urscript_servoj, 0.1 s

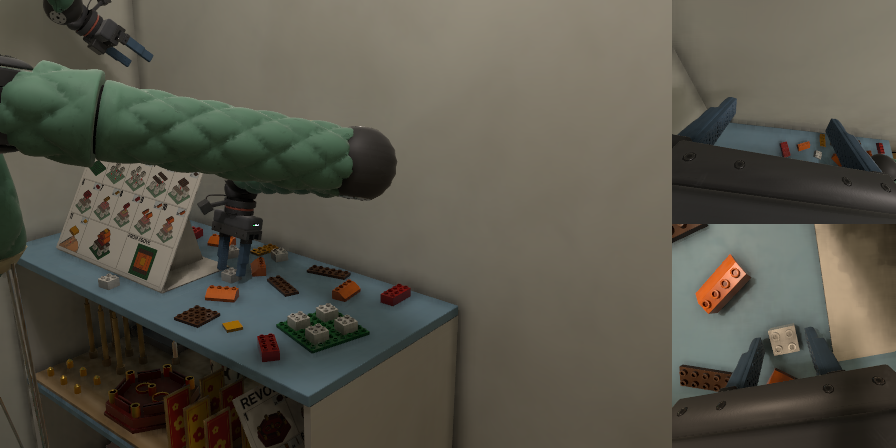R joints 76 35 -100 109 -94 81 71, 619 -67 29, -24 -1 -97, -6 100 0, 50. L joints 152 -15 146 130 114 52 67, 705 380 440, 75 -18 -64, -8 -98 18, 110. Torso joints 693. Base. Camera -312 -1281 643, 68 66 -32, 69 -72 -1
servoj([1.3237, 0.6171, -1.7508, 1.9044, -1.6444, 1.4123, 1.2410]) # right
rq_move(138) # right
servoj([2.6560, -0.2535, 2.5543, 2.2694, 1.9872, 0.9060, 1.1626]) # left
rq_move(0) # left
set_torso([0.693])
set_base([0.000, 0.000, 0.0000])

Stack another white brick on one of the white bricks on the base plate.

servoj([1.3142, 0.6143, -1.7548, 1.8972, -1.6554, 1.4047, 1.2390]) # right
set_base([0.000, 0.000, 0.0001])
